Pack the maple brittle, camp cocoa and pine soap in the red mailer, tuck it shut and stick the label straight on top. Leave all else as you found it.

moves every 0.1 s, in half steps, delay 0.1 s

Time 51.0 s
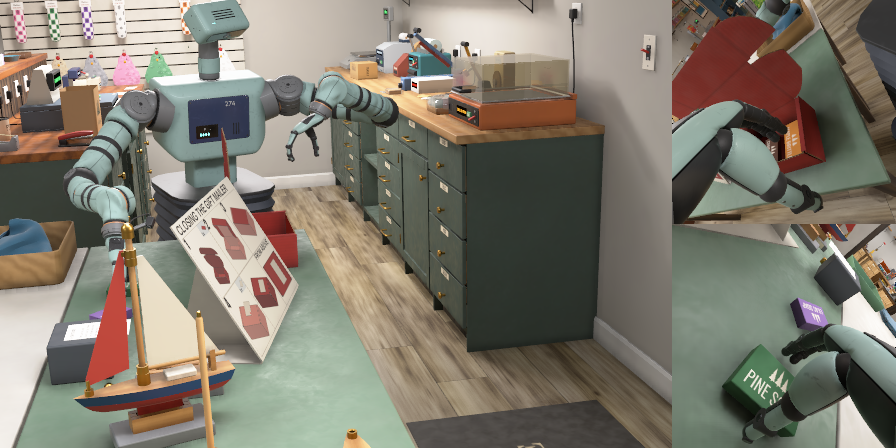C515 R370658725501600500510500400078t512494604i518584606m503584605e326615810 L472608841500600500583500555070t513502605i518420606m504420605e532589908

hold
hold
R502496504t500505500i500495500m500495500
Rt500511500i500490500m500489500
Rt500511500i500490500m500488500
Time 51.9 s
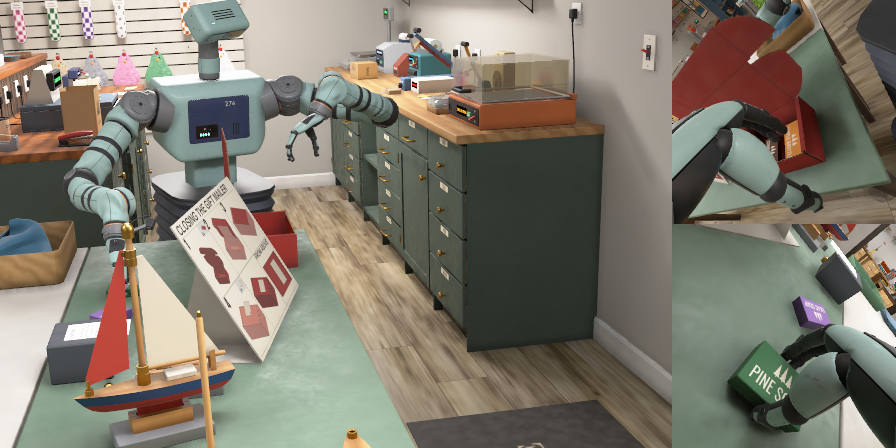C515 R370659725501600500510500400047t512508605i518567606m503568606e326616811 L472608841500600500583500555070t513502605i518420606m504420605e532589908

Rt501505499i500497499m500497499
Rt501520497i500488498m500492498
Rt503534492i499480495m500488497
R499476503t503536490i499478494m501487496
R498440501t503537489i499475493m501484496
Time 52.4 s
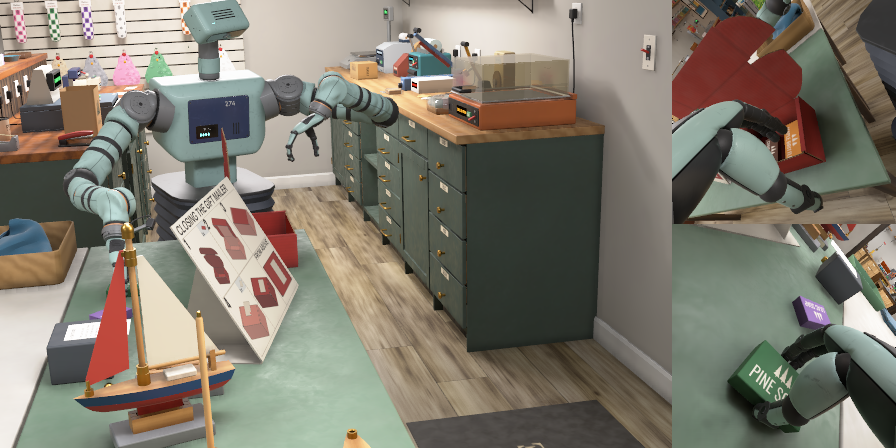C515 R370657725501600500510500400044t513510604i517566605m503567605e325615811 L472608841500600500583500555070t513502605i518420606m504420605e532590908

R498412501
R502398504i500476494
R503394505500498500500t502535490i500478494m500486496
R501394506500494500500t502531492i500480496m500487497
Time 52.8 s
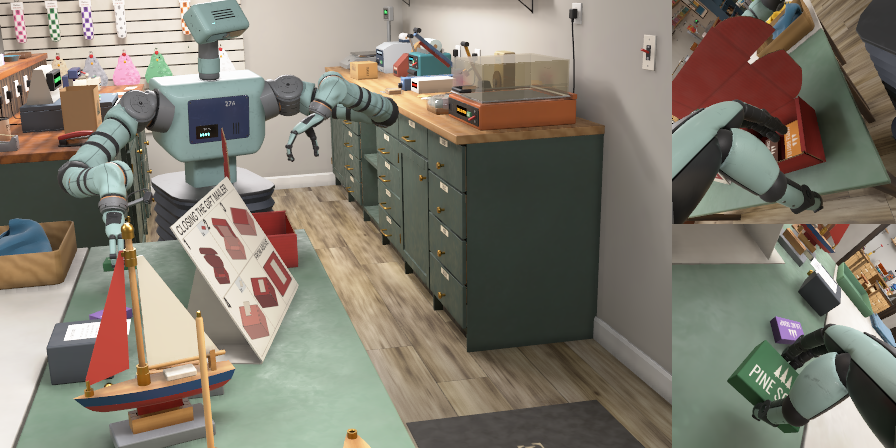C515 R370640725501600500510500400044t513510605i518566605m504566605e324610808 L472608841500600500583500555070t513502605i518420606m504420605e532589908

R502414513500492500500t501527494i499483496m500489497
R507450523500492500500t501524495i499485497m500490498
R512478534500490500500t501522496i499486498m500491498
R516494546500488500500t501521497i499487498
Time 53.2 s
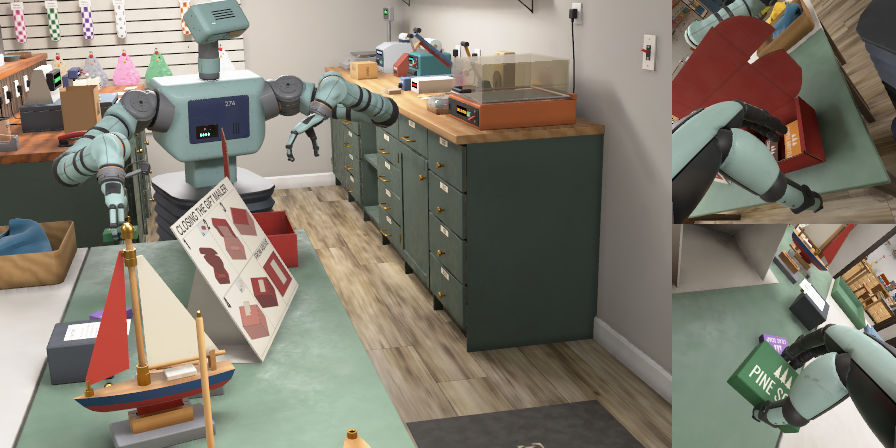C515 R371626729501600499516499401044t513509605i518566605m503566605e321604806 L472608841500600500583500555070t513502605i518420606m504420605e532589908

R518500551503484501500
R520502555502480499500t501525495i500485497m500490498
R520504555500478500500t502529494i500483497m500489498
R522504554500480500500t502533492i500480496m500487497
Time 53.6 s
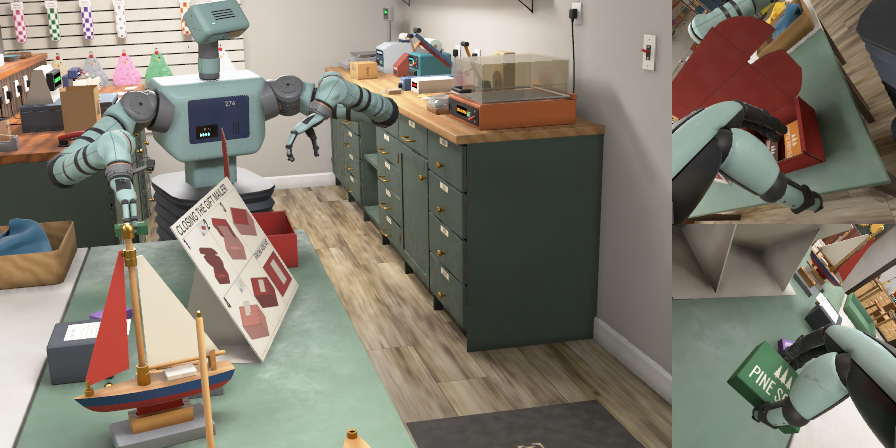C515 R375626740500600500528499404045t513509604i518566605m503566605e316605810 L472608841500600500583500555070t513502605i518420606m504420605e532590908

R520504550502482499500t502534491i499479495
R519502549502482499500
R518500547502482499500t502533492i499480495
R516500548502482499500t502531493i500481496m501488497
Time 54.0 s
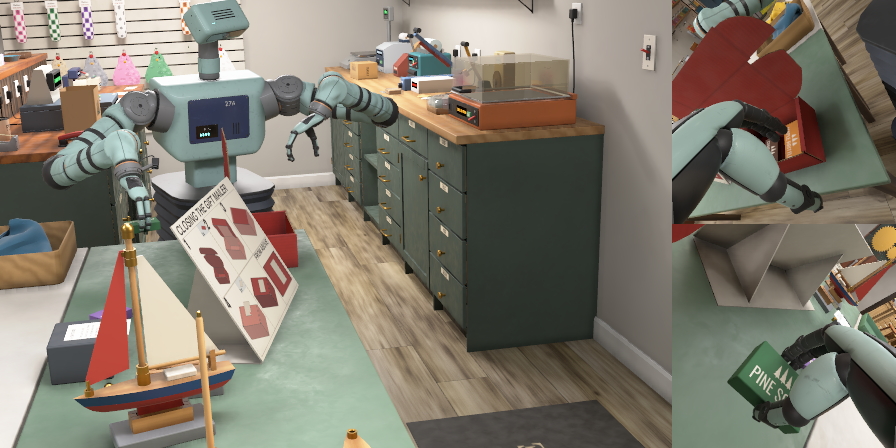C515 R379627750500600500542499409044t512509605i517565605m503566606e312607813 L472608841500600500583500555070t513502605i518420606m504420605e532590908

R516496548500480500500t502529494i500483496m501489497
R515494548500480500500t502527495i500484497
R516492552502480499500t502525495i499485497m500490497
R520492555502478499500t501524496i499486498m500491498
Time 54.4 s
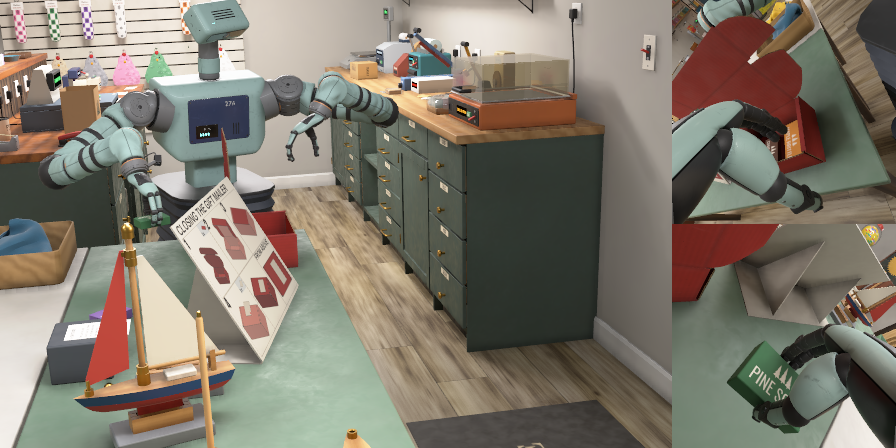C515 R383627761501600500555499416044t512509605i518565605m504566606e309607816 L472608841500600500583500555070t513502605i518420606m504420605e532590908

R517492543500482500500t501523496i499487498
R506494522t501524496i500486498
Ri500485497
R501498502502500499500t502527494i500484496m500489497
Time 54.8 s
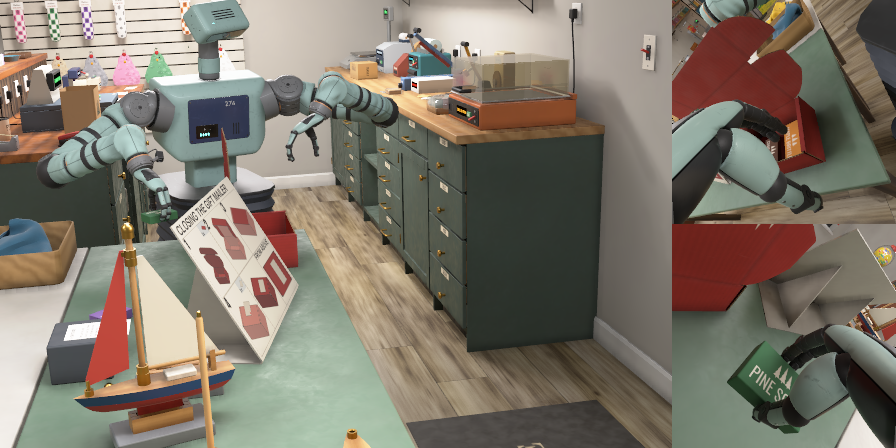C515 R385626768500600499563499422045t512509605i518566606m503566606e307607817 L472608841500600500583500555070t513502605i518420606m504420605e532590908

Rt502528494i499483496
Rt502530493i499483496 B500501499
Rt502531493i499482496m501488497 B500505494
Ri500481496 B500512487
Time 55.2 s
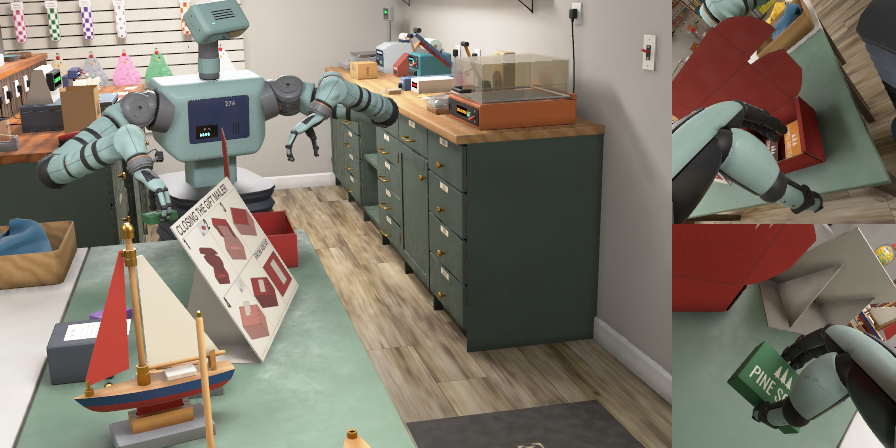C515 R385627768501600500562500422044t512509604i518565605m503566605e307607817 L472608841501600500584500555070t513502605i518420606m504420605e532590908

R502494504 B500518479
B500524472
Rt502530493i499483496 B500531466
B500536459
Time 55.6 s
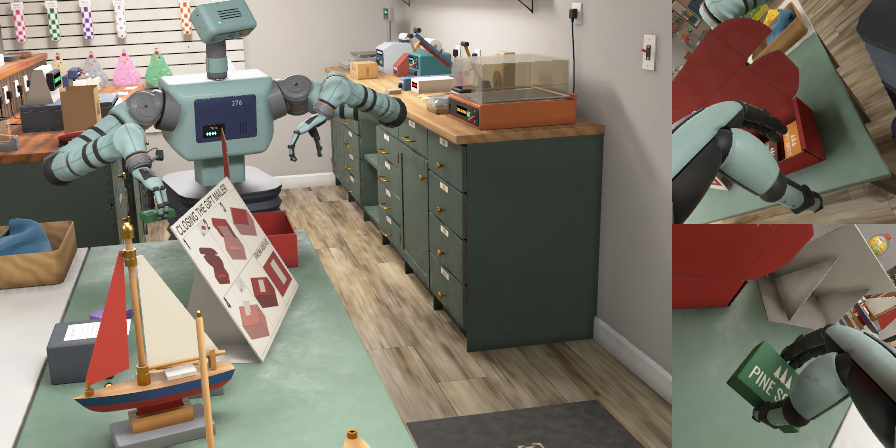C515 R383627773501600500557500418044t512509605i519565605m504566605e308607826 L475608840501600500587500549070t513502605i518420606m504420605e538590903

Rt502529494m500489497 B501541453
B501546447
B501551442
Rt502527494i499484497 B502555437
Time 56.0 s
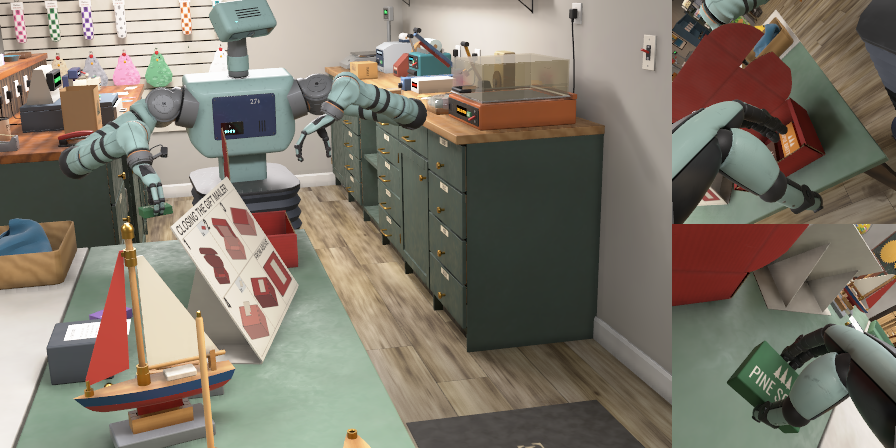C515 R379627786501600500541500409044t512509605i518565605m504566605e316607853 L482608836501600500594500533070t513502605i518420606m504420605e556590886

B502560432
Rt502526495i499485497 B502563428
Rt502527495i499484497 B503566425
B503568423
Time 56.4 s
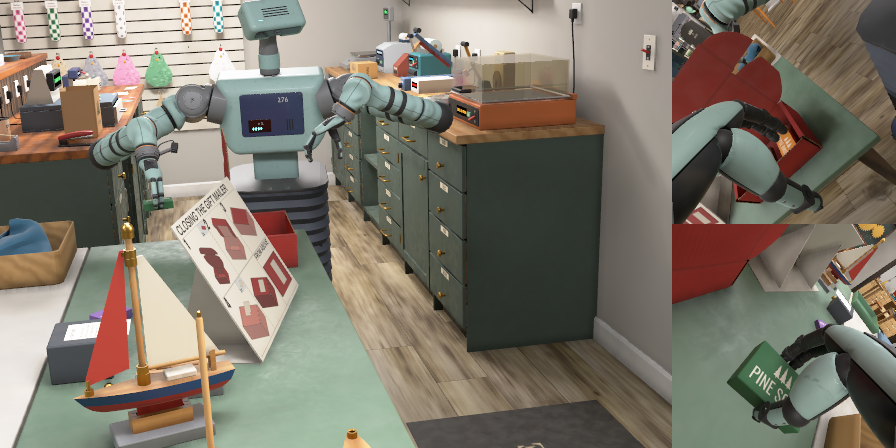C515 R378626801501600500524500403044t512509604i518565605m504566605e326607875 L488608831500600500599500515070t513502605i518420606m504420605e569590869

B503570421
B504571419
B504572417
Rt503528494m500489497 B504572417
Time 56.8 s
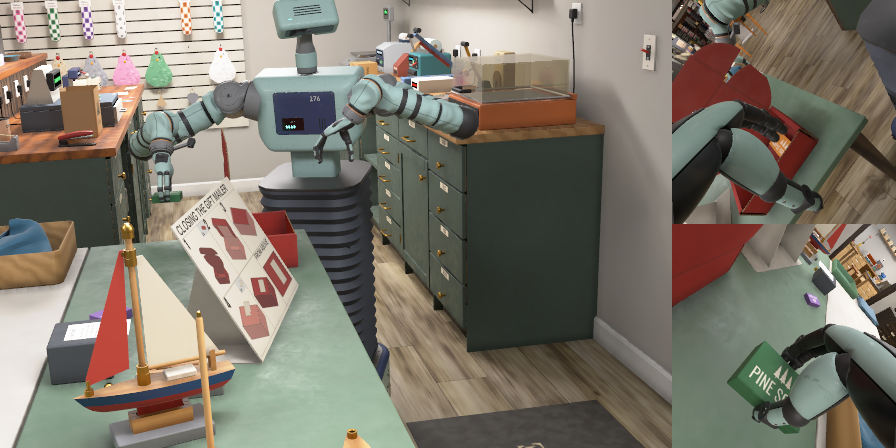C515 R382627823501600500496500400044t512509605i518565605m504566605e355607911 L496608821500600499599500487070t513502605i518420606m504420605e584590832

B504572418
B504571419
B503570420
Rt502529494i500483497 B505569420
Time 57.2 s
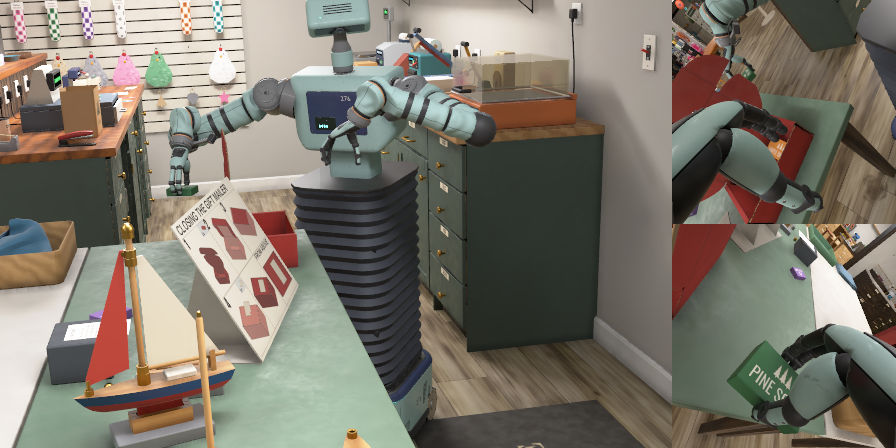C515 R388627838501600500474500403044t513509605i518566605m504566605e378607928 L498607812500600500594499466070t513502605i518420606m504420605e589590808

B504566425
Rt501529494 B503563429
Rt501528494 B502560433
R498502501502500499500 B501555437
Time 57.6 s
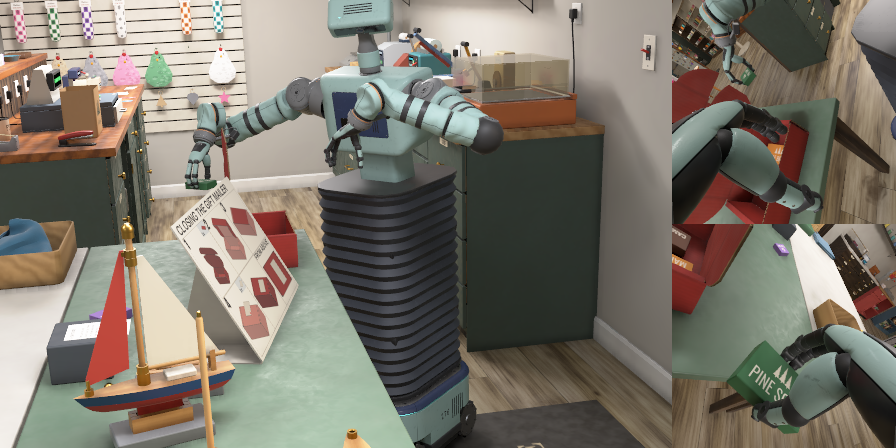C515 R400626853500600499453499412044t513509605i518566605m504566605e409606943 L502607802500600499584500445070t513502605i518420606m504420605e590589778

B501550442
B502546447
B501541453
B500535459
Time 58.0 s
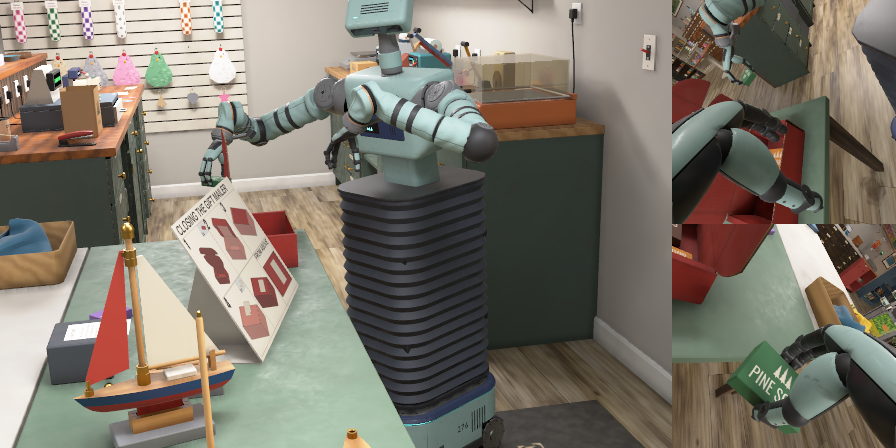C515 R410627862501600500437500422044t513509604i518566606m504566605e441606950 L500607794500600499572499430070t513502605i518420606m504420605e582589749

B500530466
Rt501527495i499484497 B501526472
B501519479
B500512487
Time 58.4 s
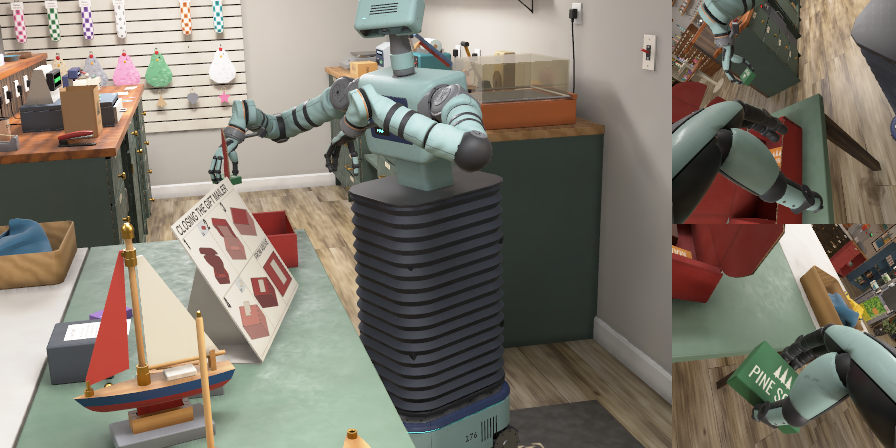C515 R415626864501600501431501427044t513509605i518566605m504566605e454605953 L500608788500600500566500425070t513502605i518420606m504420605e577588740

B499505494
R503500510
hold
Rt502528494
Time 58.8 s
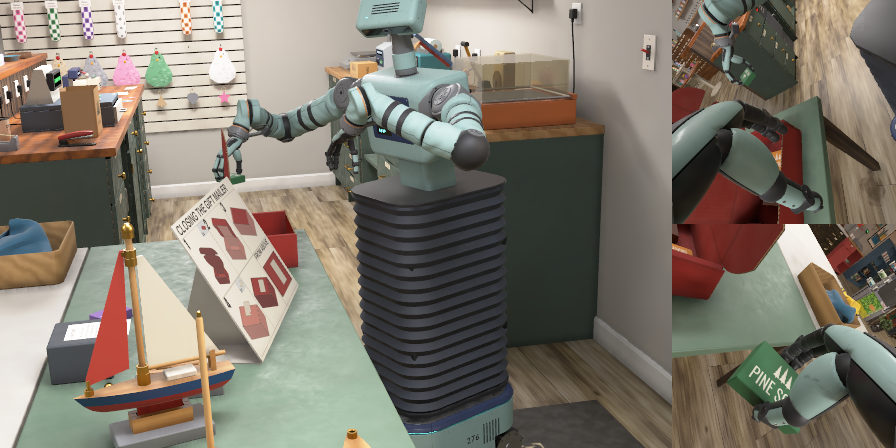C515 R417626867501600500430500429044t513509605i518565605m504566605e458605954 L500607789500600499564500423070t513502605i518420606m504420605e576588737

hold
hold
hold
hold
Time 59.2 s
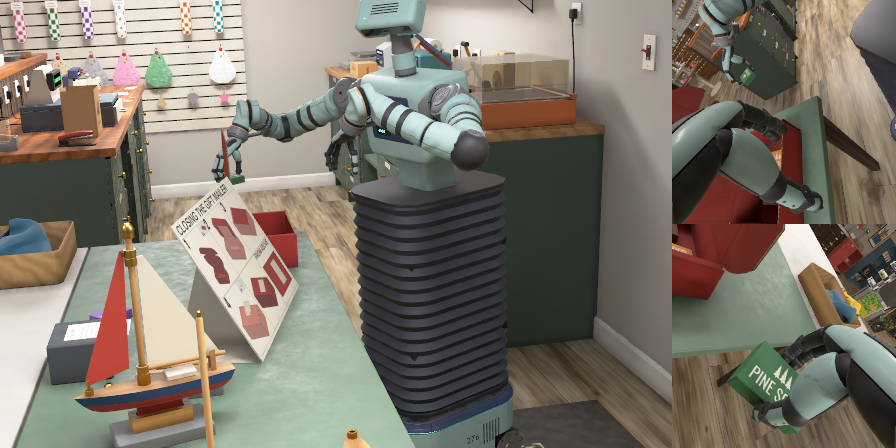C515 R417626866501600500430500429044t513509604i518565605m504566605e458605954 L500607789500600499564500423070t513502605i518420606m504420605e576588737

hold
hold
R525502470500488500500 L505504502500500500500
R545502438500476500500
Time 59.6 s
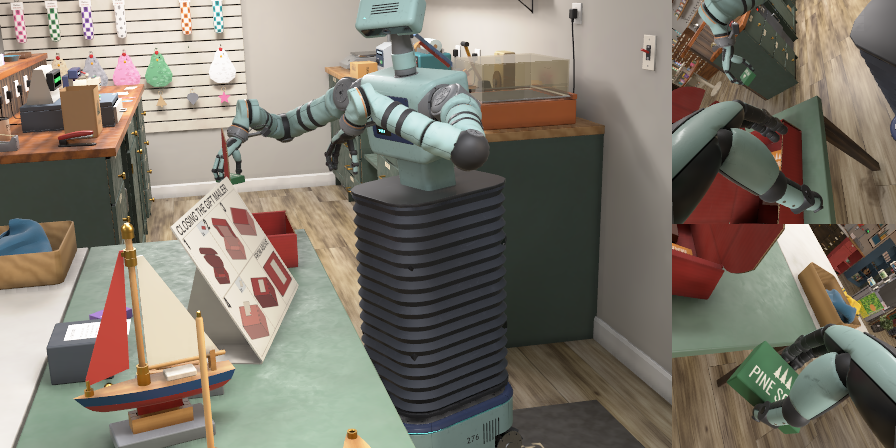C515 R419627864501600500433501426044t513509604i518566605m504566605e457605952 L500608789500600499564499423070t513502605i518420606m504420605e576588737

R554504423500470500500 L504500500
R555504420498468501500e469534408
R551504422498468501500e474534406
R544504425500466500500e476528405
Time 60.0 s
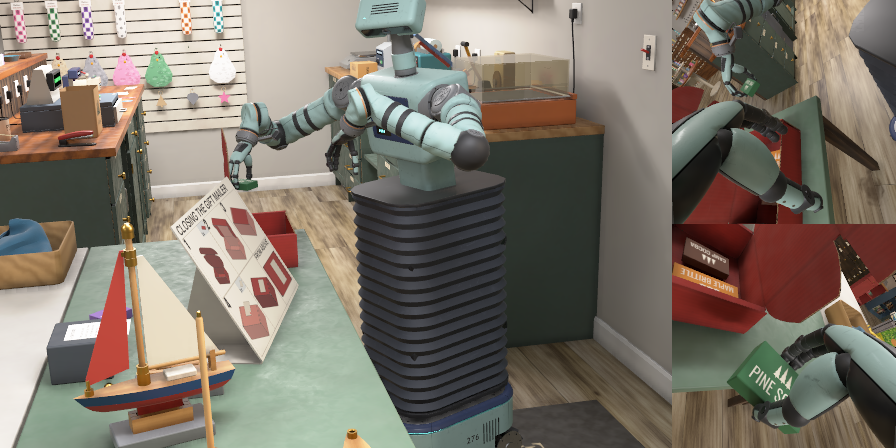C515 R429628849500600500449501414044t513509604i518566605m504566605e453609942 L500608789500600499564499423070t513502605i518420606m504420605e576588737

R536502427500468500500
R532502429497470499500
R529504432497472499500
R528506433498472501500
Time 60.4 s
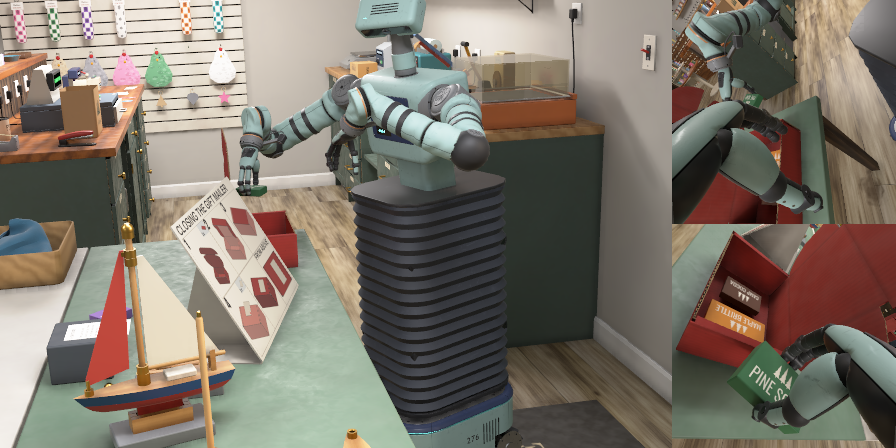C515 R436629832500600501471501404044t513509604i518566605m504566605e449612927 L500608789500600499564499423070t513502605i518420606m504420605e576588737

R527508427498470501500
R526508421498468501500e503512396
R520506417498468501500e506508393
R516506419497468499500e508498394
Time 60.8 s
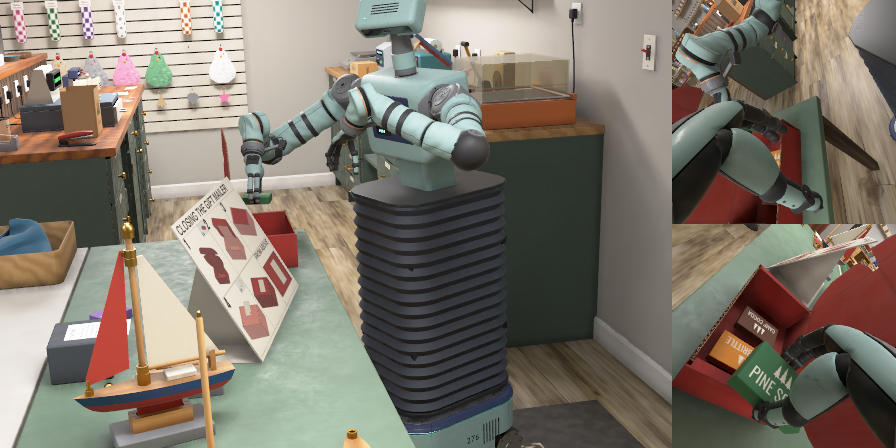C515 R441630815500600501495501400044t513509604i518566605m504566605e448614911 L500608789500600499564499423070t513502605i518420606m504420605e576588737

R514506424497468499500
R514506433498474501500
R510504462498486501500
hold
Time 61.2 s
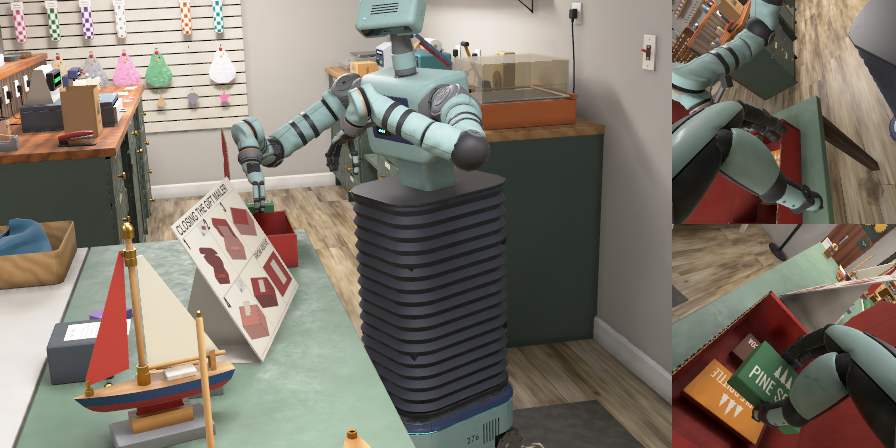C515 R444632798500600501517501401044t513509604i518566605m504566605e450612892 L500608789500600499564499423070t513502605i518420606m504420605e576588737

hold
R501498506
R500504504
R502534504
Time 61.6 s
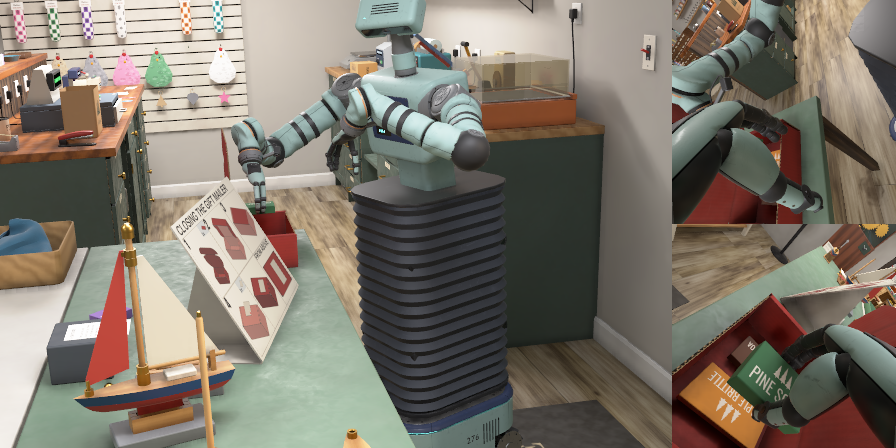C515 R444632799500600500517500401044t513509604i518566605m504566605e450612892 L500608789500600499564499423070t513502605i518420606m504420605e576588737

R504566503
R502578504
R500576504
R502560504
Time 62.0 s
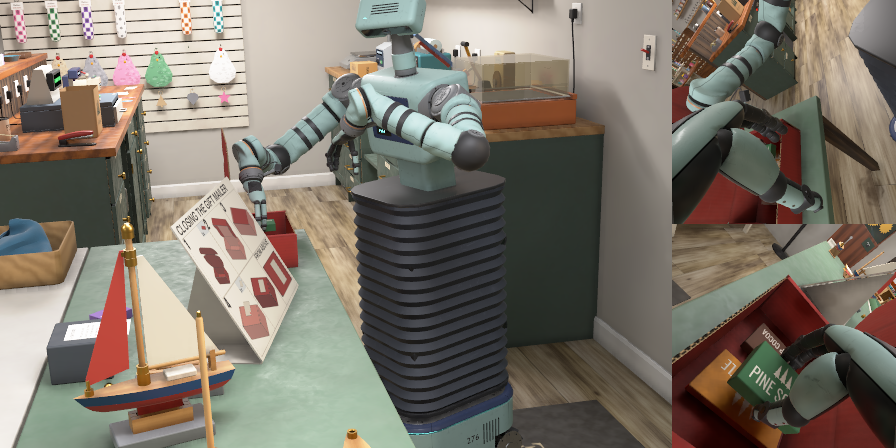C515 R444646798500600500517500401044t513509604i518566605m504566605e454618893 L500608789500600499564499423070t513502605i518420606m504420605e576588737

R504540505
R504518505
hold
hold
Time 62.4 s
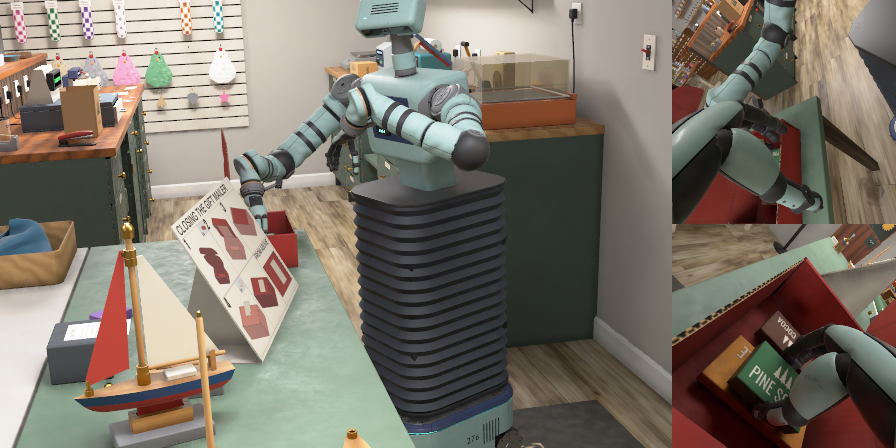C515 R444654798500600500517500401044t513509604i518566605m504566605e457623894 L500608789500600499564499423070t513502605i518420606m504420605e576588737

hold
R502500504
Rt500514499i500492499m500494499
R504496503t500501500i500499500m500499500
R504496505t500499500i500501500m500501500
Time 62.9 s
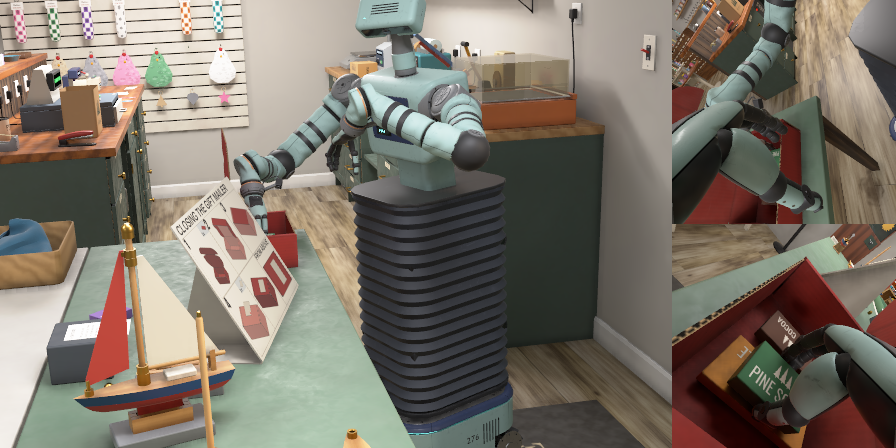C515 R444654798500600500516500401045t513508605i518566606m504566606e457622894 L500608789500600499564499423070t513502605i518420606m504420605e576588737

R504496505t500499500i500502500m500502500
R503478505t500499500i500502500m500502500
R502446504t500498500i500503500m500503500
R508426512t500494500i500508500m500508500
